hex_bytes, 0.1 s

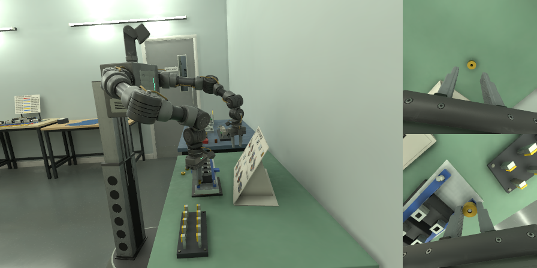R -42 434 951, 0 100 0, -46 0 -89, 26. L 205 436 1467, -1 100 0, 93 1 37, 42. Base. Camera 552, -1 23 97, 100 6 0

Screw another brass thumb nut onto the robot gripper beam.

800800800800800800FEC7D581A8EC80480479F9D6800800800
